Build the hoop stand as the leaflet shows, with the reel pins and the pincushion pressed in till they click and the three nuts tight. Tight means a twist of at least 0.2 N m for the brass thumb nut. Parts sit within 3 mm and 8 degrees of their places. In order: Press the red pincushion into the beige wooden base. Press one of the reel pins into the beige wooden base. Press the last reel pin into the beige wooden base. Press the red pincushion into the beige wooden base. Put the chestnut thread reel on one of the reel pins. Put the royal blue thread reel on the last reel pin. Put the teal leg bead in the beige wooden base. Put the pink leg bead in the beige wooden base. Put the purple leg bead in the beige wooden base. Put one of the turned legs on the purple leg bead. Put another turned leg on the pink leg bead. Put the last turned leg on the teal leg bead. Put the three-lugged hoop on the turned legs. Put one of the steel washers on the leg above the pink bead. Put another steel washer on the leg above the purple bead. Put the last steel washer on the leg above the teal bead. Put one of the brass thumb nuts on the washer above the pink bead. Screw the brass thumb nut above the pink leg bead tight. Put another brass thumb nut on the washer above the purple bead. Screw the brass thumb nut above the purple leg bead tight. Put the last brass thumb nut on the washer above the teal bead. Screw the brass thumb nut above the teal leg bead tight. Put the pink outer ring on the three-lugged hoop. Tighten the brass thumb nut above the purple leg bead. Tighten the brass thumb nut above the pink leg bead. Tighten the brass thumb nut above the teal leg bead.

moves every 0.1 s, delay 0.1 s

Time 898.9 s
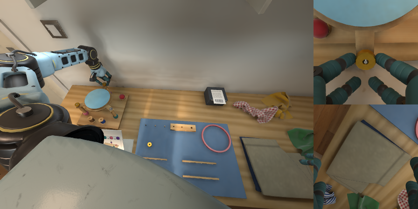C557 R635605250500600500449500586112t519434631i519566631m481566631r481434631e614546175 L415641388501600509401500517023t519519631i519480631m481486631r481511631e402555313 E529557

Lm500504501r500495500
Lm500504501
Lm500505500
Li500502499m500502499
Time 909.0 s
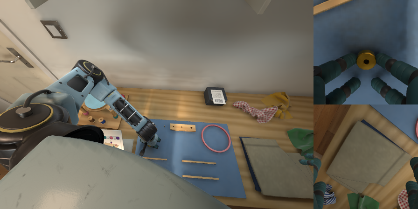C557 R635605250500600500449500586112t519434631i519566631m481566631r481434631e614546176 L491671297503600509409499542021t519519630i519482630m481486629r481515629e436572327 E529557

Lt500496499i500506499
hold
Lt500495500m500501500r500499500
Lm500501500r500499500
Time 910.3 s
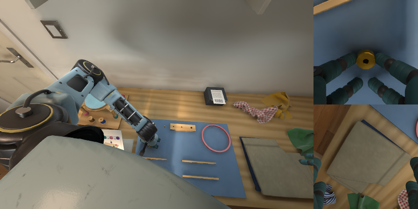C557 R635605250500600500449500586112t519434631i519566631m481566631r481434631e614546176 L491670297503600508409499542021t519518631i519481631m481489629r481511629e436572327 E529557

L499494500
L499489500
L499484500
L499479503
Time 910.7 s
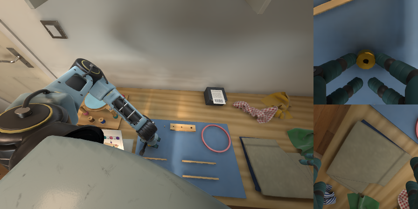C557 R635605250500600500449500586112t519434631i519566631m481566631r481434631e614546176 L491668297504600509409500542021t519518631i519481631m481489629r481511629e435571327 E529557

L498475507
L496470513
L492467519
L488466525
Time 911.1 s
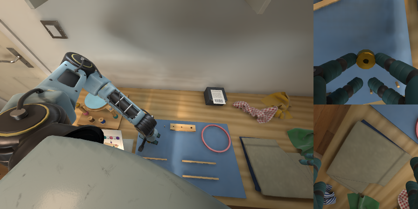C557 R635605250500600500449500586112t519434631i519566631m481566631r481434631e614546176 L490658301504600509409500542021t519518631i519481631m481489629r481511629e431566328 E529557

L484466529
L481468533e466471490
L479471534
L475472534
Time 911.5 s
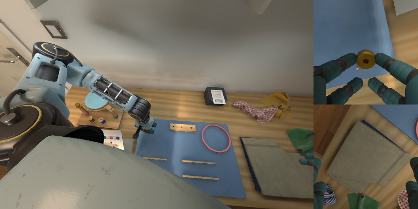C557 R635605250500600500449500586112t519434631i519566631m481566631r481434631e614546176 L485646311504600508409500542021t519518631i519481631m481489629r481511629e420556326 E529557

L471473533
L465476531
L461479529
L458481526
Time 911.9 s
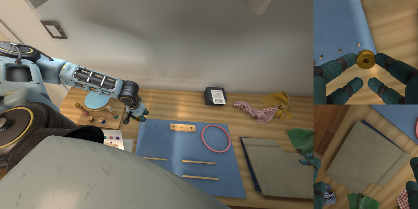C557 R635605250500600500449500586112t519434631i519566631m481566631r481434631e614546176 L474637323504600508409500542021t519518631i519481631m481489629r481511629e405550317 E529557

L456483525
L456485523
L456488521
L457492518
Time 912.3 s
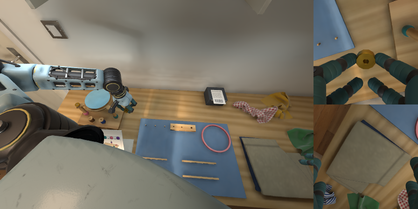C557 R635605250500600500449500586112t519434631i519566631m481566631r481434631e614546176 L459631333504600508409500542021t519518631i519481631m481489629r481511629e392549302 E529557

L459495515
L461499512
L464501509
L468504507
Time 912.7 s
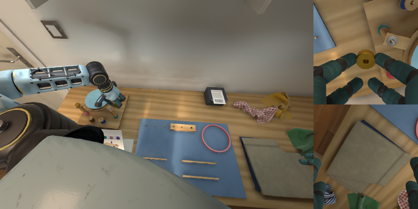C557 R635605250500600500449500586112t519434631i519566631m481566631r481434631e614546176 L445629338504600508409500542021t519518631i519481631m481489629r481511629e386550290 E529557

L474505507
L481506505
L487507503
L493506501
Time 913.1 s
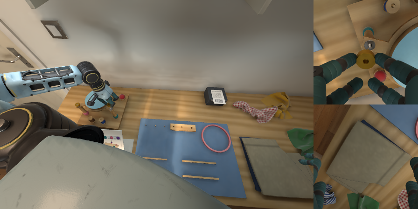C557 R635605250500600500449500586112t519434631i519566631m481566631r481434631e614546176 L436631341504600508409500542021t519518631i519481631m481489629r481511629e384550285 E529557

L496504500
hold
hold
hold
L500500499
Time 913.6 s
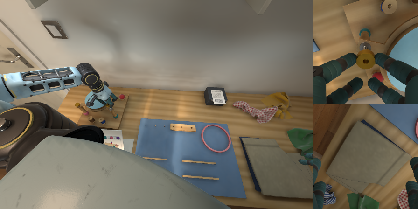C557 R635605250500600500449500586112t519434631i519566631m481566631r481434631e614546176 L435633341504600509409500542021t519518631i519481631m481489629r481511629e384550285 E529557

hold
L501502499
L501504499
L501505499
L500506499
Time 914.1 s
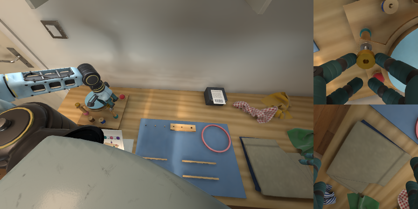C557 R635605250500600500449500586112t519434631i519566631m481566631r481434631e614546176 L435634341504600509409500542021t519518631i519481631m481489629r481511629e384550285 E529557

L499506498
L499505498
hold
hold
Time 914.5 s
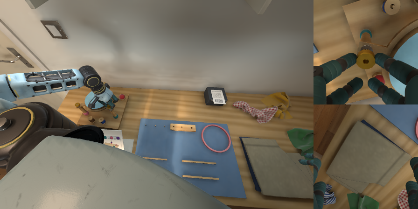C557 R635605250500600500449500586112t519434631i519566631m481566631r481434631e614546176 L435636341504600508409500542021t519518631i519481631m481489629r481511629e385549286 E529557

L499500499
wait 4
L500499499
hold
hold
L500500499
L499501499
L499503499
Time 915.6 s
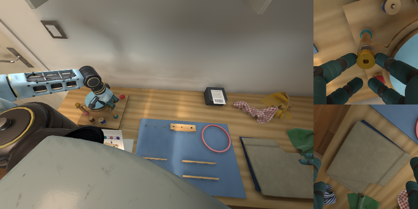C557 R635605250500600500449500586112t519434631i519566631m481566631r481434631e614546176 L435636341504600509409500542021t519518631i519481631m481489629r481511629e385549286 E529557

L499504499
L499504499
L499504499
L500504499t500494498i500508498m500503500r500498500
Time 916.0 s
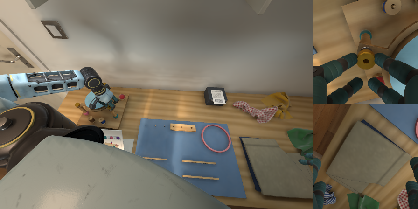C557 R635605250500600500449500586112t519434631i519566631m481566631r481434631e614546176 L435638341503600508409500542018t519517631i519483630m481489629r481511629e385549287 E529557

L500503499
L500503499
L500502499
hold
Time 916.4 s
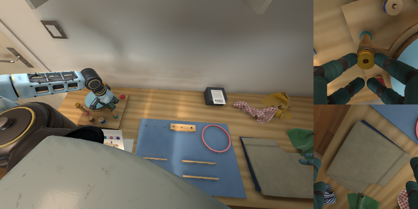C557 R635605250500600500449500586112t519434631i519566631m481566631r481434631e614546176 L435639341504600509409500542018t519517631i519483631m481491629r481509629e385549288 E529557

hold
hold
L500500498500506500500
L501500498500513500500
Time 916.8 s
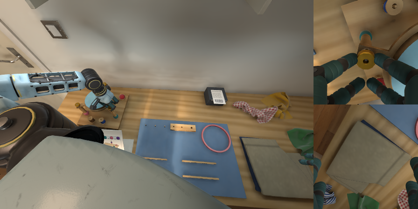C557 R635605250500600500449500586112t519434631i519566631m481566631r481434631e614546176 L435639341504600508410500543018t519517631i519483631m481492629r481509629e385549288 E529557

L502501498500521500500
L503501497500526500500e500502500
L503501496500529500500
L503500496500530500500
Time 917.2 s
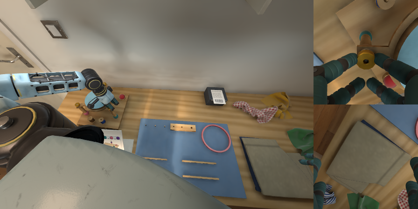C557 R635605250500600500449500586112t519434631i519566631m481566631r481434631e614546176 L436640341506600507424500565018t519517631i519483631m481492629r481509629e385549288 E529557

L502500496500530500500
L502500496500530500500
L502500495500530500500
L502500494500531500500
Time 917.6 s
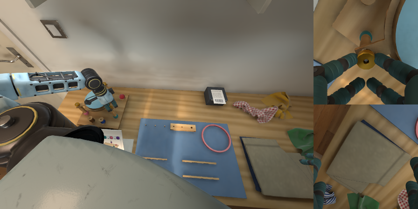C557 R635605250500600500449500586112t519434631i519566631m481566631r481434631e614546176 L437639340508600505453500588018t519517631i519483631m481492629r481509629e385549288 E529557

L501500494500531500500
L501500495500530500500
L500500495500530499500e500501499
L500500495500530499500e500502499
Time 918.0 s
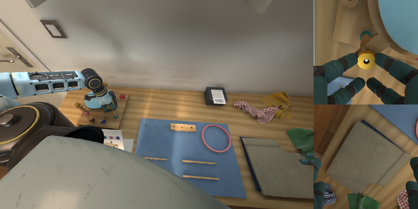C557 R635605250500600500449500586112t519434631i519566631m481566631r481434631e614546176 L438639338509600501490500600018t519517631i519483631m481492629r481509629e386548289 E529557

L499500495500530500500e500502499
L499500495500530500500
L499500495500531500500
L499500495500530500500
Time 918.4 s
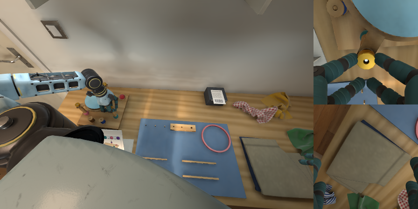C557 R635605250500600500449500586112t519434631i519566631m481566631r481434631e614546176 L438640336509600498528500596018t519517631i519483631m481492629r481509629e386549289 E529557

L499500496500526500500
L499500496500520500500
L499500497500512500500
hold
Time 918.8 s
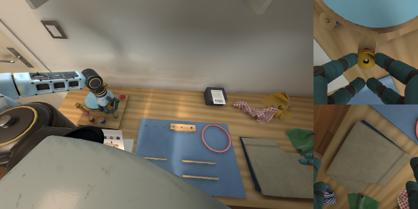C557 R635605250500600500449500586112t519434631i519566631m481566631r481434631e614546176 L438640335508600495555500583018t519517631i519483631m481492629r481509629e386549289 E529557

L500500499
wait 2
Lt500497499i500504499
Lt501500500i500499500
Lt500502500i500498500m500498500r500502500
Lt500504500i500496500m500495500r500505500
Lt499508500i500493500m500488501r500511501
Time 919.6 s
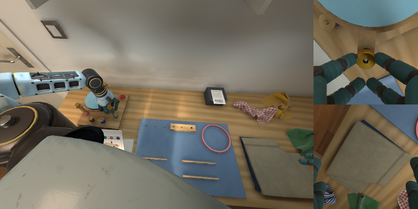C557 R635605250500600500449500586112t519434631i519566631m481566631r481434631e614546176 L438640335507600495558500582021t520518631i519481631m481491629r481509629e386549290 E529557

Lt499506500m500488502r500512502
Lt499503500i500497500m500490502r500510502
Lm500494501
Lm500496501
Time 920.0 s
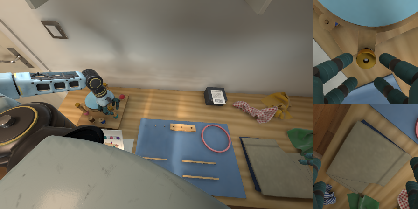C557 R635605250500600500449500586112t519434631i519566631m481566631r481434631e614546176 L438640335507600495558500582033t519525631i519475631m481480630r481521630e386549290 E529557

Lr500502500
hold
Lr500501500
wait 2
L498501501501500501500
L496501502502500502500i500501500m500501500
L494502503503500503500t500499500m500500499
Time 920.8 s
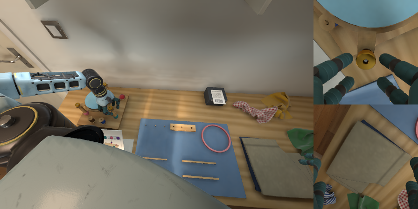C557 R635605250500600500449500586112t519434631i519566631m481566631r481434631e614546176 L438640335507600495558500582033t518525631i519475631m481476631r481524631e386549290 E529557

L493502503503500504500t500496500i500503500m500503500r500497500
L493502503503500504500t500497500i500505499m500506499r500495499
L494501503502498503500t500496500i500504500m500504500r500496500
L495500502501489502500t500496500i500504500m500504500r500496500
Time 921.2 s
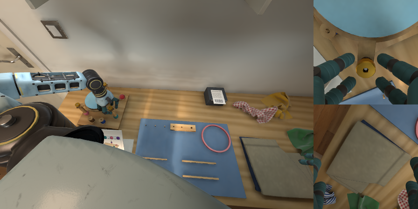C557 R635605250500600500449500586112t519434631i519566631m481566631r481434631e614546176 L435641337502600499557500582027t518522631i519479631m481480631r481521630e386549290 E529557

L497500501501476501500t500496500i500504500m500503500r500497500
L499499500500461501500t500499500i500502500r500499500
L500499500500449500500t500496499i500507498m500507498r500493498e500503499
L500499500500443500500t500499500i500502500m500502500r500498500e499504498
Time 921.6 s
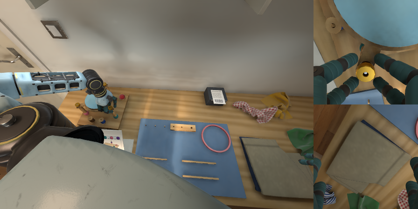C557 R635605250500600500449500586112t519434631i519566631m481566631r481434631e614546176 L434641337501600500527500596019t518518631i519483631m481483631r481518630e386548290 E529557

L499499500500441500500t500495499i500506498m500506498r500494498
L499500499500440500500t500499500i500501500m500501500r500500501
L499500500500440500500t500496499i500506499m500506499r500494499
L499500500500440500500t500502501i500496502m500496502r500503502
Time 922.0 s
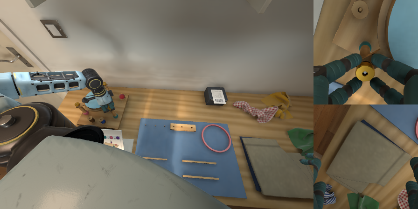C557 R635604250500600500449500586112t519434631i519566631m481566631r481434631e614546176 L434640338501600501455500589011t518515630i519487629m481488629r481514630e386548289 E529557

L499500500500440500500e501503499
L499500499500440500500e500504499
L499499499500440500500e500503498
L499500498500440500500i500499500r500501500e500502499
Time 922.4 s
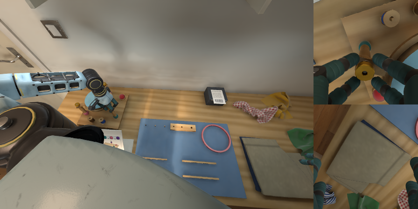C557 R635605250500600500449500586112t519434631i519566631m481566631r481434631e614546176 L433641338500600501406499534016t518516631i519484631m481484631r481516631e386549289 E529557

L499500499500440500500e500501500
L499500498500440500500e500502499
L499499499500440500500
L499499498500439500500
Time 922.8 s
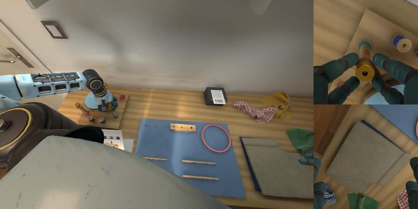C557 R635605250500600500449500586112t519434631i519566631m481566631r481434631e614546176 L433641337499600501408499461017t518516631i519483631m481484631r481517631e386551289 E529557

L499500498500439500500
L500500498500440500500
L500499499501440500500
L500499499501440500500
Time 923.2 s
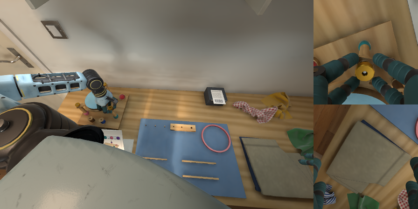C557 R635605250500600500449500586112t519434631i519566631m481566631r481434631e614546176 L433641336499600499460499408017t518516631i519483631m481484631r481517631e386550289 E529557

L500499499501440500500
L500500498500440499500
L500500499500440499500
L500500499500440500500e499503498
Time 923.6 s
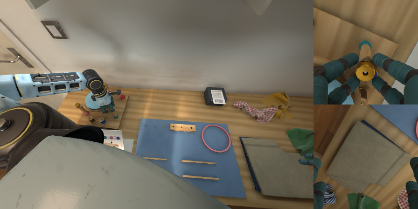C557 R635605250500600500449500586112t519434631i519566631m481566631r481434631e614546176 L434641336499600499534499406017t518516631i519483631m481484631r481517631e386550289 E529557

L500499499500440500500e499504497
L500500499500440500500
L500500499500440500500
L500500500500440500500
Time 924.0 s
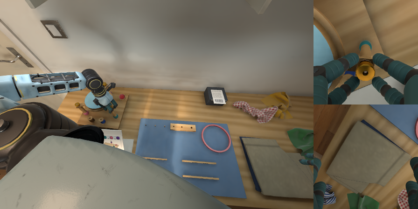C557 R635605250500600500449500586112t519434631i519566631m481566631r481434631e614546176 L434641336500600499589499454017t518516631i519483631m481484631r481517631e386551288 E529557

L500499500500442500500
L499499500500449500500
L499500499500460500500
L499500499500476501500
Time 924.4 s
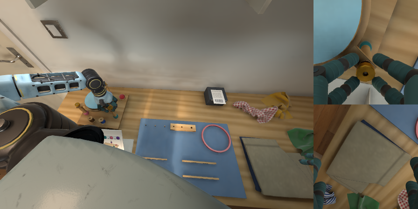C557 R635605250500600500449500586112t519434631i519566631m481566631r481434631e614546176 L434641337501600499598499521017t518516631i519483631m481484631r481517631e386550289 E529557

L499500499500489501500
hold
hold
hold
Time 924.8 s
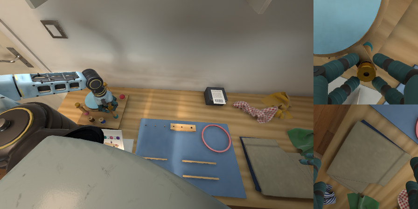C557 R635605250500600500449500586112t519434631i519566631m481566631r481434631e614546176 L434641337500600499593500536017t518516631i519483631m481484631r481517631e386550289 E529557

L500499499t500495500i500505500m500506500r500495500
hold
L500498499t500495500i500505500m500506500r500495500
L500499499500502500500t500495500i500505500m500506500r500495500
L500499499500510500500t500495500i500505500m500506500r500495500
